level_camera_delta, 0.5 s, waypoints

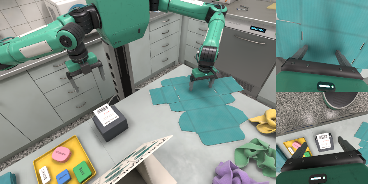R -245 409 512, 0 100 0, 83 0 55, 110. L 291 610 652, 0 100 0, -99 0 -13, 100. Camera 625, -7 68 73, 100 10 0

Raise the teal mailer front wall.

R500500499 L490504505500498500501
